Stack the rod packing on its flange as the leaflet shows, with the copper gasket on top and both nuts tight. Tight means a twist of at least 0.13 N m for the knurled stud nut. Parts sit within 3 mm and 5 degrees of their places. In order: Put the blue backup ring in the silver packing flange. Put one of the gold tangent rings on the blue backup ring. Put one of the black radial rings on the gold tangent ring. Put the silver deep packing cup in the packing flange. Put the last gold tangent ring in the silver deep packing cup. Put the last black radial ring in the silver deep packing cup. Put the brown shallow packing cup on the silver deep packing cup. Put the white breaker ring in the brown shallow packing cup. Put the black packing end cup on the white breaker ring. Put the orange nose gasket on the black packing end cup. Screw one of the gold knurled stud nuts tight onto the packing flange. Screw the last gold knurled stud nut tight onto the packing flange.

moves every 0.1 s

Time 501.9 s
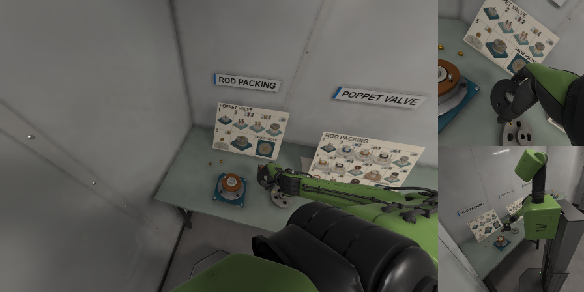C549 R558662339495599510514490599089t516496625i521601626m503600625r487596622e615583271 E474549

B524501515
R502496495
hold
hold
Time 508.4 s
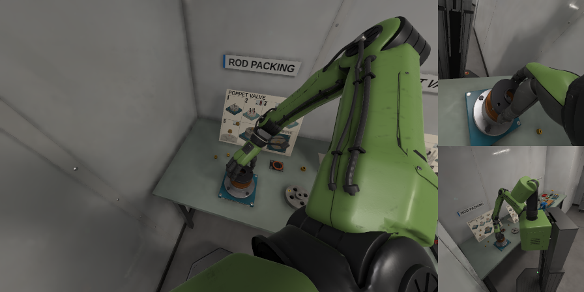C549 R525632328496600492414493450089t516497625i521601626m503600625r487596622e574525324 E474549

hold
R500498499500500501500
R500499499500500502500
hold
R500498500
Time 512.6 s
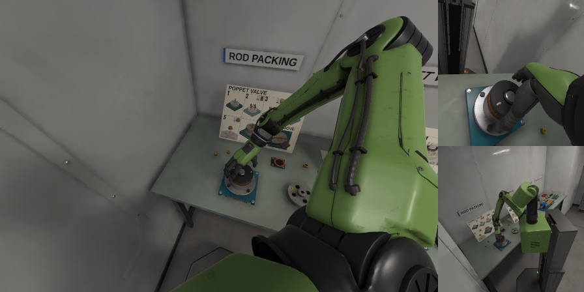C549 R525632328496600493414492450096t515482620i521610622m504612622r488613619e574525324 E474549

R500494500e501494500
R500487500e501487500
R500485499e501484500
R500490499e501489500
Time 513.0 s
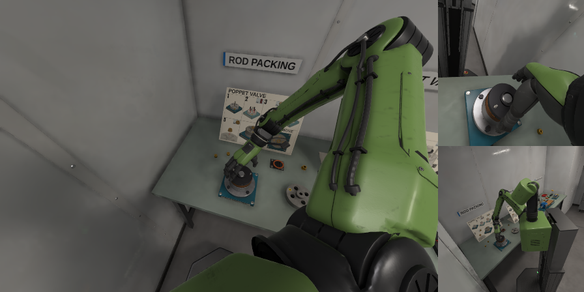C549 R525632328495600493414492450096t515482620i521610622m504612622r488613619e575525324 E474549

hold
hold
hold
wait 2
R499499500501500500500
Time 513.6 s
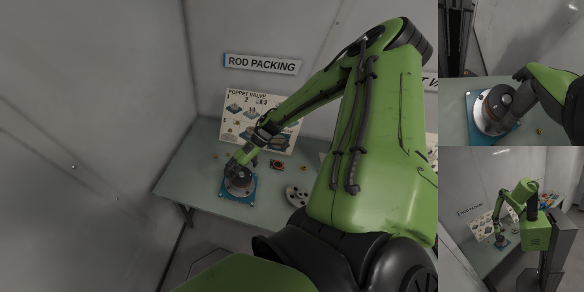C549 R525632328495600493414492450096t515482620i521610622m504612622r488613619e575525324 E474549

R499500502501502501500
R500500505502504501500
R500500508503506502500
R500499511505508504500
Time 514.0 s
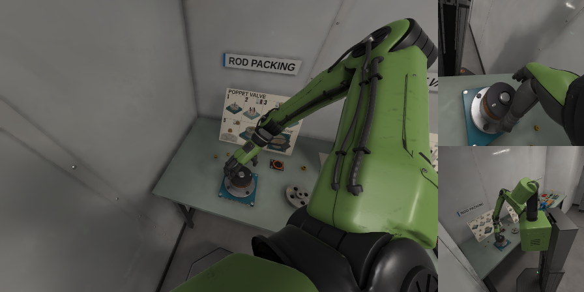C549 R525632330494600496412492454096t515482620i521610622m504612622r488613619e577525323 E474549

R500499515507511505500
R501499518508514506500
R501498521509516506500
R502497524509518507500
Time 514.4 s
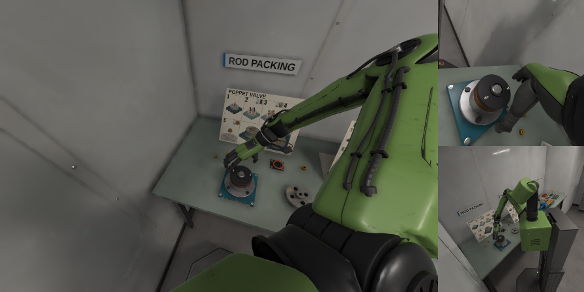C549 R524632337487599506406489467096t515482620i521610622m504612622r488613619e588530318 E474549

R503497526509520508500
R504496527509522509500
R504495527509524510500
R505495527509525511500
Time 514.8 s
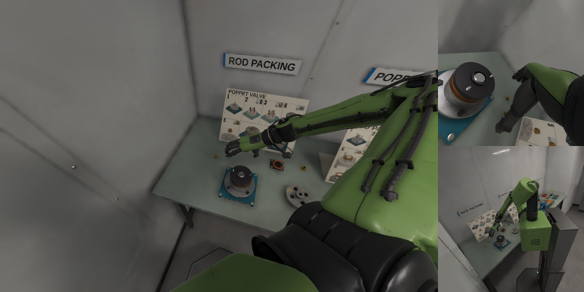C549 R525630350479594525402479498096t515482620i521610622m504612622r488613619e601540308 E474549

R507496527508526511500
R508496526506526511500
R507496524505527512500
R507497522504527513500
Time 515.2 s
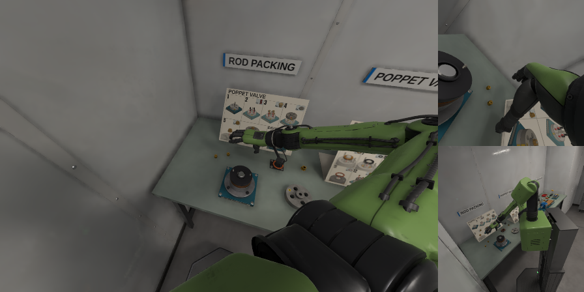C549 R528628362477588542412463531096t515482620i521610622m504612622r488613619e610557297 E474549

R507498519503526513500
R506500516501524513500
R504501513500523513500
R501503511498522512500
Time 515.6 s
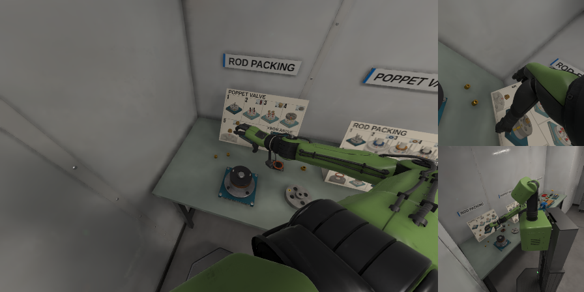C549 R530628370478583551436448557096t515482620i521610622m504612622r488613619e612578287 E474549

R499503509497520512500
R498504507497518512500
R497504505497516511500
R496504503497514510500
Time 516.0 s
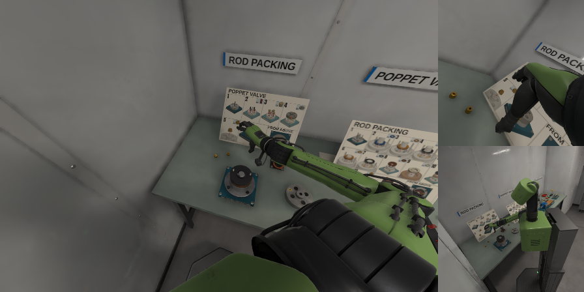C549 R530627373478582553460443572096t515482620i521610622m504612622r488613619e607594281 E474549

R495503502497511509500
R495503501497509507500
R495503501497508506500
R496503500498506504500
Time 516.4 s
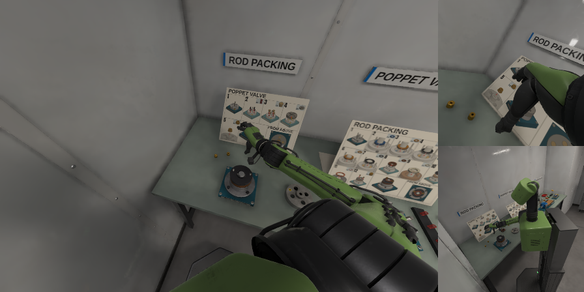C549 R528629374476582552480444580096t515482620i521610622m504612622r488613619e601605278 E474549

R497501500498503503500
hold
hold
hold
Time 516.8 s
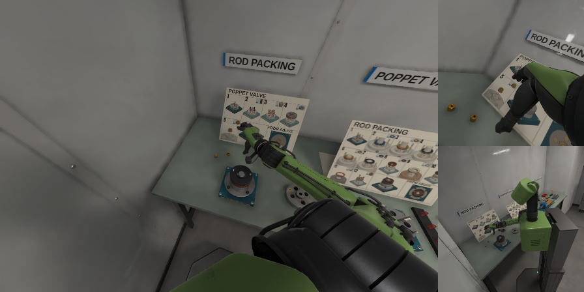C549 R528629374475582551484444581096t515482620i521610622m504612622r488613619e599607278 E474549

hold
hold
R500500501
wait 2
Ri501501498
Ri500501499m500498500
Rt500501501i498500499m500478500r500489502
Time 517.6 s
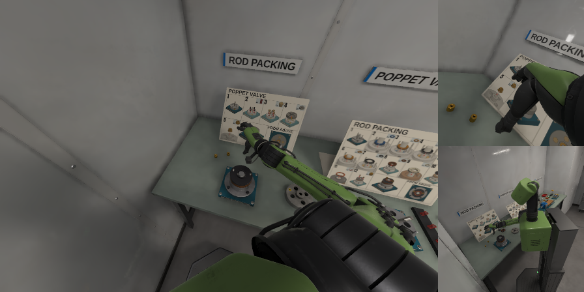C549 R528629374475582552484444581096t515482620i521608623m504610622r488612619e599607278 E474549

Rt500504503i496499500m501449487r500458498
Rt500505503i495499500m502440464r501433472
Rt500505502i497500500m502458459r502444453
Rm501483472r502473453
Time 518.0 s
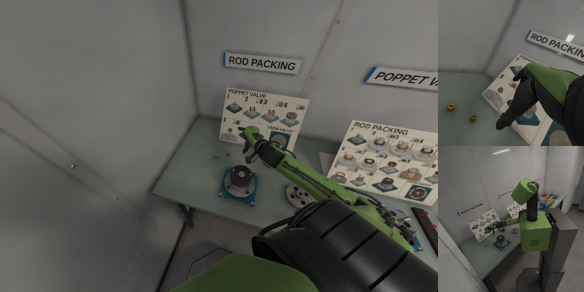C549 R528629374475582552484444581073t515487623i516606624m506546585r489541583e599607278 E474549

R500500500m501496489
Rm500498493r501500491
Rm500500494r500500497
Rm500500496
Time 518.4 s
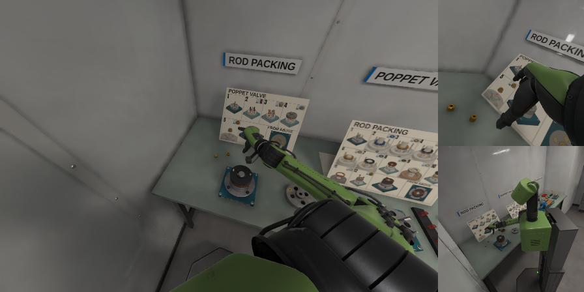C549 R528629374475582551484444581072t515488623i516606624m506544575r490540566e599607278 E474549

B497500498
B486500490
R500499499500500500500 B470500480
R502498496 B455501476
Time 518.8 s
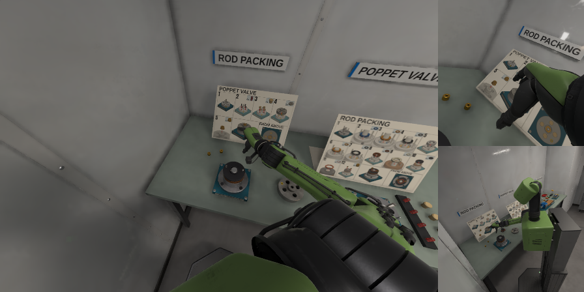C549 R528630373476583551484445582072t515488623i516606624m506544574r490540566e600606276 E474549

B446500474
R501498498 B442500470
B445500470
B453500472
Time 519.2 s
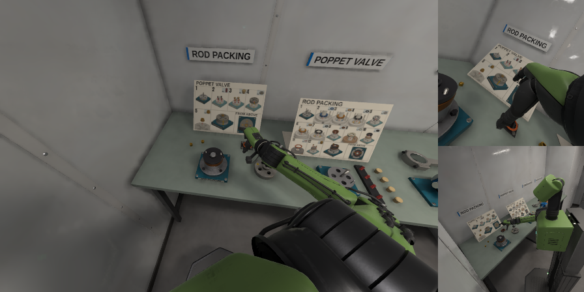C549 R528629374475582552484444581072t515488623i516606624m506544574r490540566e597606282 E474549

B467499481
R497501502 B483498493
R496502503
hold
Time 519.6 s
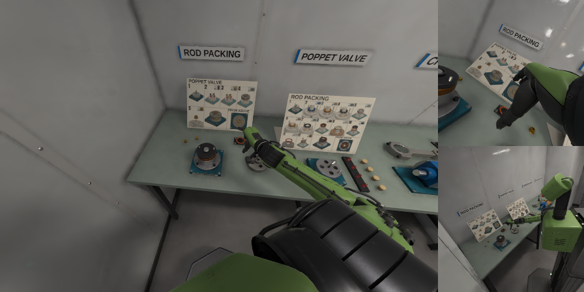C549 R528629374475582552484444581072t515488623i516606624m506544574r490540566e599607278 E474549

hold
hold
hold
hold
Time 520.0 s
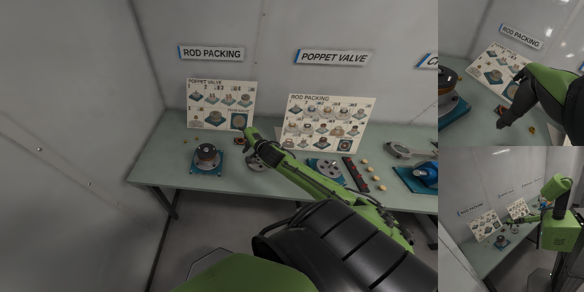C549 R527629374475582552484444581072t515488623i516606624m506544574r490540566e599607278 E474549

hold
hold
hold
hold
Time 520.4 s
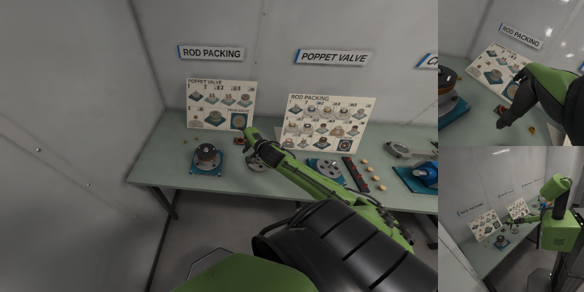C549 R528629374475582552484444581072t515488623i516606624m506544574r490540566e599607278 E474549

B500500500
hold
hold
hold
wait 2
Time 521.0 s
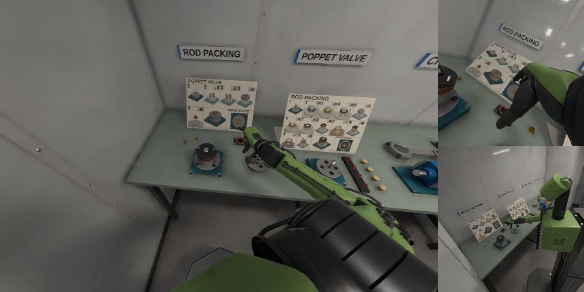C549 R528629374475582552484444581072t515488623i516606624m506544574r490540566e599607278 E474549

hold
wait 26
R504499505499504499500t500513502i499493502
R509499511498510497500t500518502i499488502
R515499519496517495500i500489501
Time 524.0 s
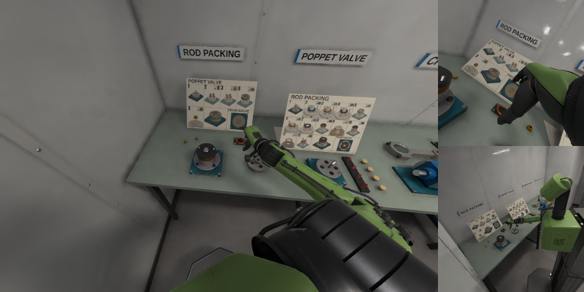C549 R530629376480583552488445583057t515499625i515599626m506544574r490540566e597609279 E474549

R518499524492522494500t500504500i500489500
R516501525488523495500t500502500i500497500
R512503524485522496500i500496500
R505506522481520498500t500508500i500495500m500500499
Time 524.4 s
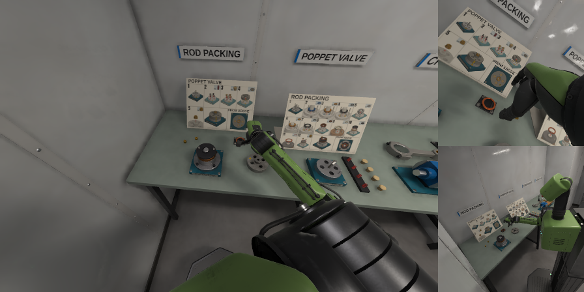C549 R536630384498590544509456589047t515505625i515590626m506544574r490540566e581619287 E474549

R499510522478517499500t500501500i500498500m501500500
R490517526477513502500t500508500i500492500m500500499r500501499
R484524530478509504500t500497500i500501500m500500501r500501500
R485530530483505504500
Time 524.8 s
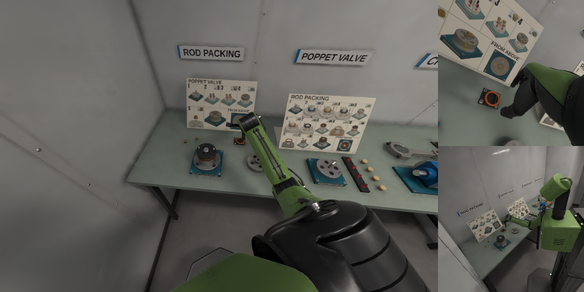C549 R534638395504599511530489595038t515511625i515583626m506544574r490541565e557620304 E474549

R492533526489502503500r500500501
R499529516
R503520507499500501500
R503510502
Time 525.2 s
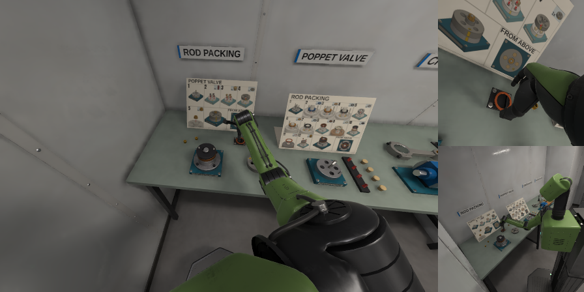C549 R531649402501600500532500595044t515506625i515587626m506544575r490541566e549617309 E474549

hold
hold
hold
hold
R500500500
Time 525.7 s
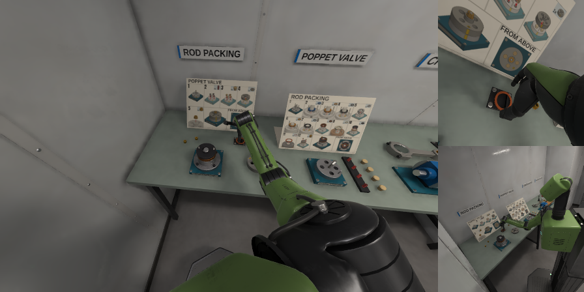C549 R532651402501600500532500595044t515506625i515587626m506544575r490541566e549617309 E474549

R500502500
R500506501500499500500
R500511502
R501514502500498500500
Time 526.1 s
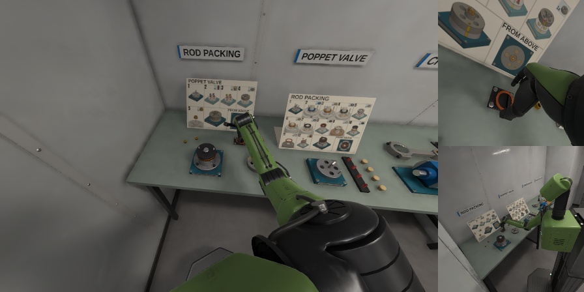C549 R532653403501600500531500595044t515506625i515587626m506544575r490541566e549617309 E474549

R501515501
R500513500
R500510500500499500500
R500506500
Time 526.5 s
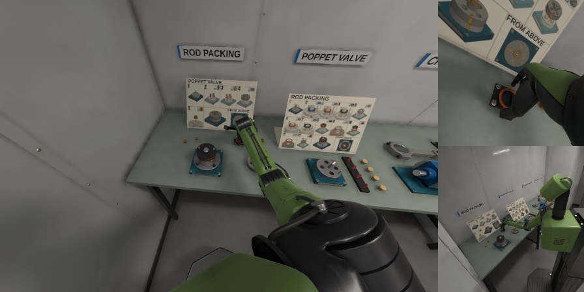C549 R532658403501600500530500595044t515506625i515587626m506544575r490541566e549618308 E474549

R500504500
hold
hold
hold
R500500498t500503500i500496500
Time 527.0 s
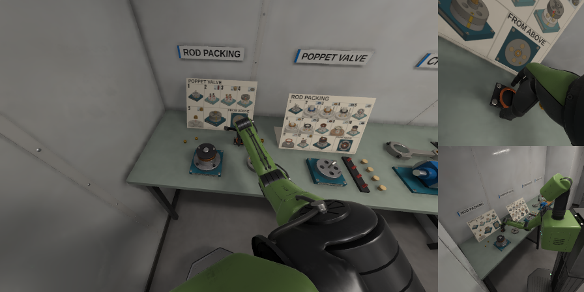C549 R532659403501600500529500596044t515506625i515587626m506544575r490541566e549618308 E474549

R500500497
Ri500496500
Rt500503500i500496500
Ri500495500
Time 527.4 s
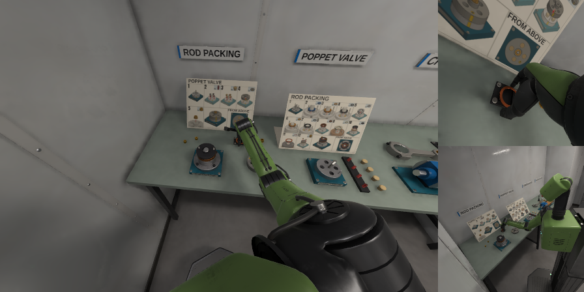C549 R532659402501600500530500596039t515509625i515582626m506544575r490541566e549619307 E474549

hold
Rt500503500i500495500
Ri500495500
Rt500503500i500494500
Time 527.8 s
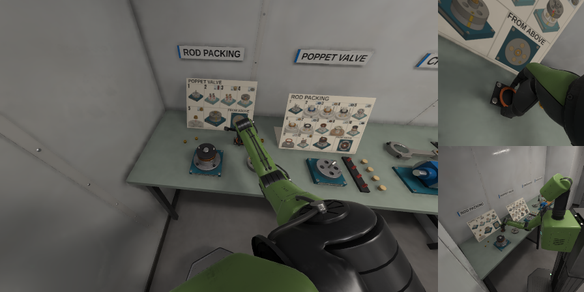C549 R532659402501600500530500596034t515512625i515577626m506544575r490541566e549619307 E474549

Rt500501500i500497500m500500499
R500499500t500506499i501494499m500500498r500500498
R500495500501501500500t500511499i501491498m500500497r500500497
R500489500m500500497r500500497
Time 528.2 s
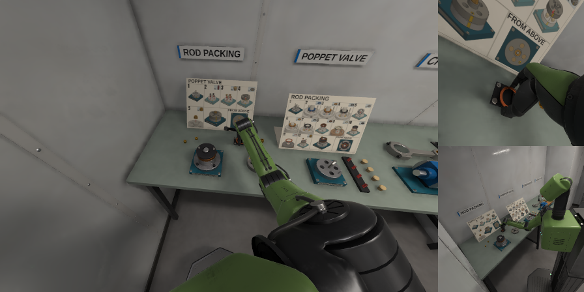C549 R532659402501600500530499595028t515515624i516572625m506544573r490541565e549618307 E474549

R499479498500502500500t500510499i500490499m500500497r500500497
R498469496500503500500t500507499i500492499m500500497r500500497
R496457491500503500500t500500501i499502501m500500504r500500503
R495450485500503500500t499501501i499500502
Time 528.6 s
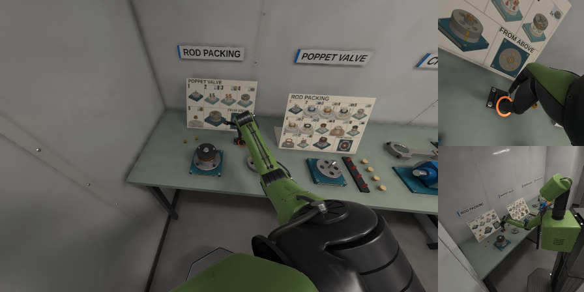C549 R532649401501600501533499595013t515525623i516563624m506543569r490541561e550617309 E474549

R501511503500499500500t500502501
Rt500505500i500496500
Rt500506500i501493500
Rt500506500i501493500
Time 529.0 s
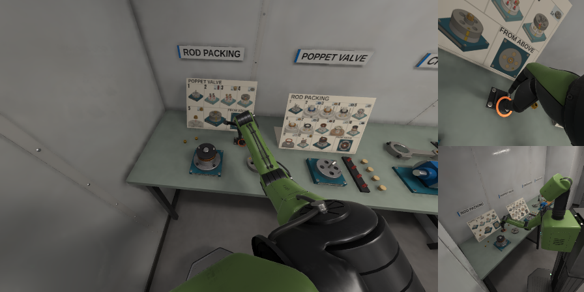C549 R532649401501600501532499595010t515528624i515562626m506543575r490541566e550617308 E474549

R500501498t500505500i501494500
Rt500505500i501493500
Rt500505500i501494500
Rt500505500i501494499
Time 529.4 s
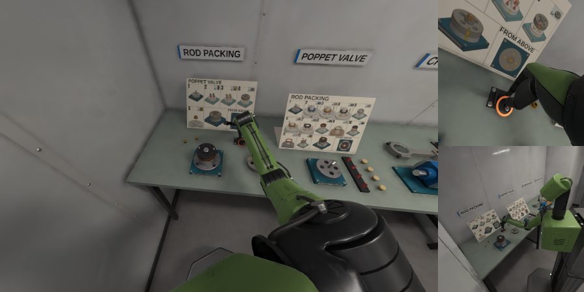C549 R532650401501600501532499595000t515535625i517554626m506544575r490541566e550618308 E474549

R499501499t500495500i499510499
R497501497500499500500t500485500i499516500
R494503495500498500500t500477500i499523500
R492504493500497500500t500476500i499527500
